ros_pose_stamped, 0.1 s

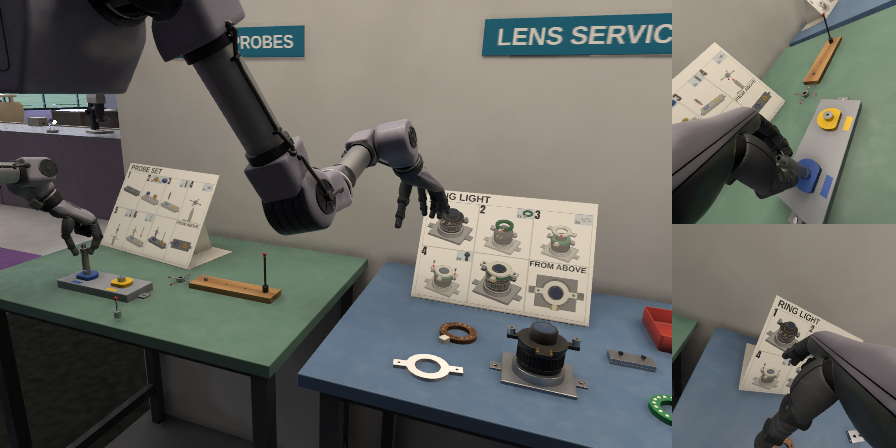R 584 -428 1120, 7 3 -100, 91 -41 5, 96, tips 15 -12 123, 26 105 124, 5 106 125, -16 106 122, -40 102 103. L 388 412 982, -2 1 -100, -82 57 2, 19, tips 15 -29 124, 22 -63 126, 5 -63 126, -12 -42 56, -28 -40 52. Base. Camera -449 -623 1399, 90 34 -28, 36 -93 2
right_pose: {position: {x: 0.5844, y: -0.4275, z: 1.1198}, orientation: {x: 0.840, y: 0.542, z: 0.036, w: 0.006}}
right_gripper: {position: 0.0960}
right_thumb: {thumb_x: 0.0150, thumb_y: -0.0120, thumb_z: 0.1231}
right_index: {index_x: 0.0259, index_y: 0.1054, index_z: 0.1244}
right_middle: {middle_x: 0.0050, middle_y: 0.1063, middle_z: 0.1253}
right_ring: {ring_x: -0.0161, ring_y: 0.1062, ring_z: 0.1217}
right_little: {little_x: -0.0397, little_y: 0.1020, little_z: 0.1032}
left_pose: {position: {x: 0.3884, y: 0.4122, z: 0.9816}, orientation: {x: 0.464, y: -0.886, z: -0.008, w: 0.007}}
left_gripper: {position: 0.0189}
left_thumb: {thumb_x: 0.0150, thumb_y: -0.0289, thumb_z: 0.1245}
left_index: {index_x: 0.0218, index_y: -0.0626, index_z: 0.1258}
left_middle: {middle_x: 0.0050, middle_y: -0.0630, middle_z: 0.1259}
left_ring: {ring_x: -0.0117, ring_y: -0.0423, ring_z: 0.0563}
left_little: {little_x: -0.0276, little_y: -0.0396, little_z: 0.0515}
base: {forward: 0.0000, left: 0.0000, turn_left: 0.000}

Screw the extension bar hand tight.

right_pose: {position: {x: 0.5845, y: -0.4277, z: 1.1200}, orientation: {x: 0.840, y: 0.542, z: 0.036, w: 0.007}}
left_pose: {position: {x: 0.3894, y: 0.4102, z: 0.9816}, orientation: {x: 0.668, y: -0.744, z: -0.001, w: 0.000}}
left_gripper: {position: 0.0280}
left_thumb: {thumb_x: 0.0150, thumb_y: -0.0251, thumb_z: 0.1245}
left_index: {index_x: 0.0226, index_y: -0.0696, index_z: 0.1248}
left_middle: {middle_x: 0.0050, middle_y: -0.0670, middle_z: 0.1249}
left_ring: {ring_x: -0.0117, ring_y: -0.0393, ring_z: 0.0623}
left_little: {little_x: -0.0277, little_y: -0.0389, little_z: 0.0551}
base: {forward: 0.0000, left: -0.0002, turn_left: 0.000}
